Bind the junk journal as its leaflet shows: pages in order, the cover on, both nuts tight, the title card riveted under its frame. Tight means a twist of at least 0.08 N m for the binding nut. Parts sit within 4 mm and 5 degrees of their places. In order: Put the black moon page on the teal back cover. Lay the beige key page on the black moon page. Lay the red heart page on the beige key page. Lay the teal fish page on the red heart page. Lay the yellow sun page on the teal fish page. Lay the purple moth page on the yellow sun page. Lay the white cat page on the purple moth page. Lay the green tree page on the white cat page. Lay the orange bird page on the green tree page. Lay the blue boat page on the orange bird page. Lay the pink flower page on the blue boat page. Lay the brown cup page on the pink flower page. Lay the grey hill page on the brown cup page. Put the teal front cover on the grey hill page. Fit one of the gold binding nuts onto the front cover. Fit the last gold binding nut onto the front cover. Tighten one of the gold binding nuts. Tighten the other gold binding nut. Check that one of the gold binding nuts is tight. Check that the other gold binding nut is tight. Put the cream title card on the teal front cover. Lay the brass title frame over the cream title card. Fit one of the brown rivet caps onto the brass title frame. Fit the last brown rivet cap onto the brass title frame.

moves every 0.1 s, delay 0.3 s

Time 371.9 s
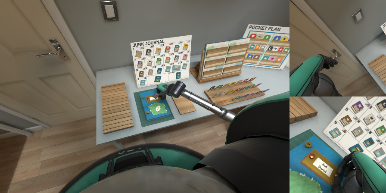C555 R527643349500600500466500594002t517534606i519556608m506545562r490543556l478541551e599583270 L410517312500600500524500403096t515512623i521394624m504394625r487393622l472396602e375520234 E486554

R500505500
hold
Rt501504498i501495498
R500504499t500501499i500498499
R501503499t500499500i500501500
Rt500498500i500501500
R500501500t500497501i500502500
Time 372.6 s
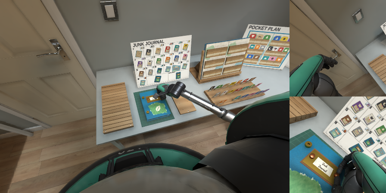C555 R527644349500600501466499594002t517534606i519557608m506545562r490543556l478541551e599583270 L410517312500600500524500403096t515512623i521394624m504394625r487393622l472396602e375520234 E486554

R500497500t500497501i500502500e503496503
R501492500t500494501i499508500m500499502r500499501l500499501e504495504
R501487500t500496500m500499506r500499502l501498503
R501484500t500499500i499503500m500498507r500498506l501498505
R503476501t500496500i499506500m500499507r500499504
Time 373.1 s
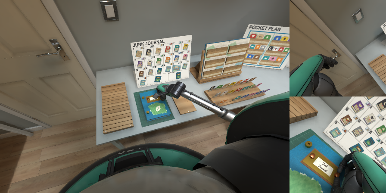C555 R528643349500600500466500594007t517531606i518560608m506545563r490543556l478541551e599583270 L410517312500600500524500403096t515512623i521394624m504394625r487393622l472396602e375520233 E486554

R506469501500501500500m500500505
R512467500500503500500m500501504r500500502l500500502
R519469500500504500500t500498500i500502500
R526471500499505500500t499493501i499506500r500500502l500500502
R531473500499506500500t497488506i498512506r500500502l500500502
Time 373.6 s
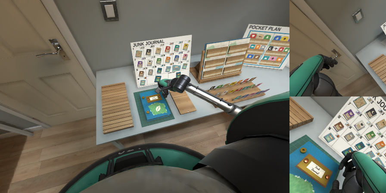C555 R531629349500600501468499595018t517524606i517570608m506543573r490541562l479539557e605577271 L410517312500600500524500403096t515512623i521394624m504394625r487393622l472396602e375520233 E486554

R534476501500507500500t497486512i498515514r500500502
R535478501500507500500t499487515i500511515r500500502
R531481500499506500500t501491511
R525485500499505500500i500503504r500499501
R518489501500504499500t502499502e510474499
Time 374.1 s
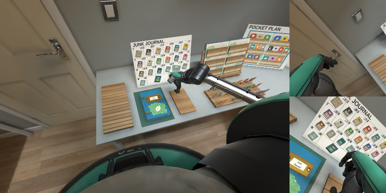C555 R545616349500600501478499598040t515510616i514586619m506544574r490541565l478539559e614566269 L410517312500600500524500403096t515512623i521394624m504394625r487393622l472396602e375520233 E486554

R511493501t501499501
R506496501500501500500
Rt498500500
hold
hold
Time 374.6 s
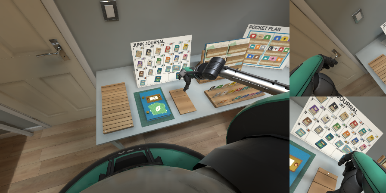C555 R556610349500600500485500599050t517503625i515591626m506544574r490540566l478539559e621551267 L410517312500600500524500403096t515512623i521394624m504394625r487393622l472396602e375520233 E486554

hold
hold
hold
hold
hold
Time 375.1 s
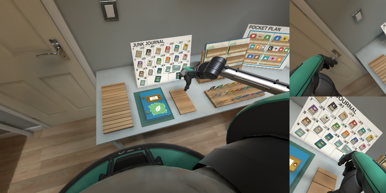C555 R556610349500600500485500599049t515503625i515591626m506544574r490540566l478539559e622550267 L410517312500600500524500403096t515512623i521394624m504394625r487393622l472396602e375520233 E486554

hold
hold
hold
hold
hold
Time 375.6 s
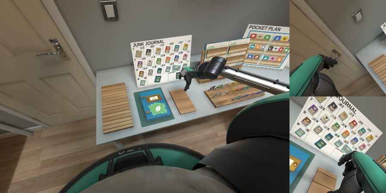C555 R556610349500600500485500599049t515503625i515591626m506544574r490540566l478539559e622550267 L410517312500600500524500403096t515512623i521394624m504394625r487393622l472396602e375520233 E486554

done
